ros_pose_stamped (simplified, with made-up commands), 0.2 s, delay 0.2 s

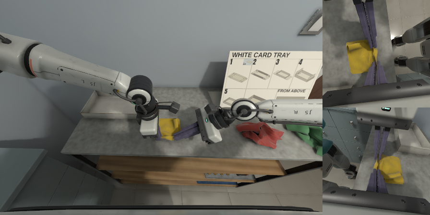R 369 -67 916, 1 70 -72, 100 -2 -1, 2. L 370 12 916, 1 -16 -99, -100 2 -1, 6. Base. Head 0 49. Camera 148 0 1355, 66 0 -75, 0 -100 0
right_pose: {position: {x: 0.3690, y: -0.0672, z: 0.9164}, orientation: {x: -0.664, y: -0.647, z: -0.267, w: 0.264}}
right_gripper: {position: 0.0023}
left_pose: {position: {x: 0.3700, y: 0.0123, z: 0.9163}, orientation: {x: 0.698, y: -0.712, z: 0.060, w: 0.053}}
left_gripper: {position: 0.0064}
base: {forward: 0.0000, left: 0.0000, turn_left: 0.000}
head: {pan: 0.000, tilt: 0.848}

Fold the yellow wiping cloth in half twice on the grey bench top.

right_pose: {position: {x: 0.3717, y: -0.0670, z: 0.9281}, orientation: {x: -0.664, y: -0.647, z: -0.267, w: 0.265}}
right_gripper: {position: 0.0004}
left_pose: {position: {x: 0.3730, y: 0.0130, z: 0.9255}, orientation: {x: 0.698, y: -0.711, z: 0.058, w: 0.054}}
left_gripper: {position: 0.0055}
base: {forward: -0.0001, left: 0.0000, turn_left: 0.000}
head: {pan: 0.003, tilt: 0.847}
